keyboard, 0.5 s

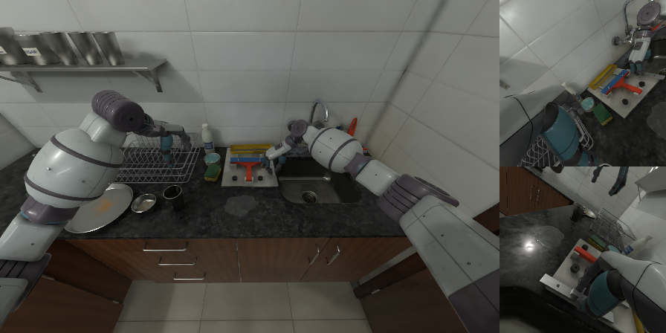R 125 602 639, 1 100 0, -100 1 0, 7, tips 21 44 153, 34 71 155, 10 73 155. L -274 399 508, 0 100 0, -26 0 -97, 86, tips 21 -5 153, 30 -111 155, 6 -112 154. Base. Head 0 42. Camera 644, 0 67 74, 100 0 0

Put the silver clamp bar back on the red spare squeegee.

R> a3 r42 w2 e1 x7 thumb 1 5 -2 index 0 -2 -1 middle -1 -4 -2
